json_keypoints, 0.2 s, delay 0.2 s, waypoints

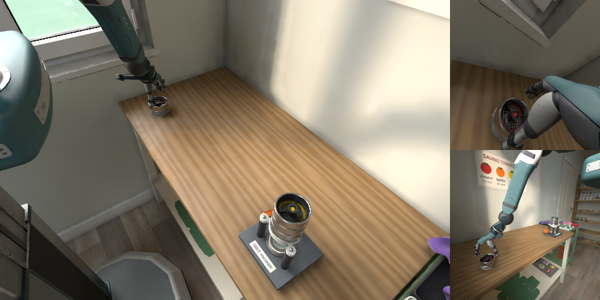R 404 518 75, 0 0 -100, 58 82 0, 96, tips 15 -11 123, 21 106 124, 4 102 126. Camera 259 -436 718, 30 62 -72, 90 -43 0
{"arm": {"points": [404.7, 517.9, 194.9, 370.9, 471.0, 74.8, 437.9, 565.6, 75.0], "thumb": [15.0, -11.2, 123.1], "index": [20.9, 106.0, 124.1], "middle": [4.3, 101.7, 125.6]}}

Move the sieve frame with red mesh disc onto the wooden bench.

{"arm": {"points": [405.7, 517.5, 192.9, 370.5, 471.3, 73.0, 438.4, 565.3, 72.9], "thumb": [15.1, -10.0, 123.8], "index": [21.1, 102.8, 125.2], "middle": [4.1, 103.6, 125.2]}}
